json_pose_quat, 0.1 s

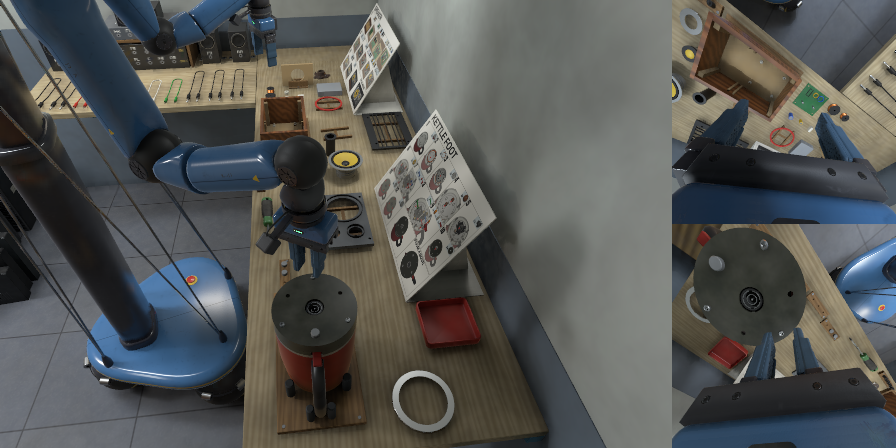R 368 -551 259, 0 -1 -100, -69 72 -1, 27. L 521 309 270, 0 0 -100, -16 99 0, 94. Base. Camera 234 -1017 841, 26 66 -70, 93 -37 0
{"right": {"position": [0.368, -0.551, 0.259], "rotation": [0.002, 0.374, -0.927, 0.005], "gripper": 0.027}, "left": {"position": [0.521, 0.309, 0.270], "rotation": [0.001, 0.080, -0.997, 0.000], "gripper": 0.094}, "base": [0.000, 0.000, 0.000]}

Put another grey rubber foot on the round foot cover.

{"right": {"position": [0.374, -0.507, 0.248], "rotation": [0.000, 0.408, -0.913, 0.000]}}
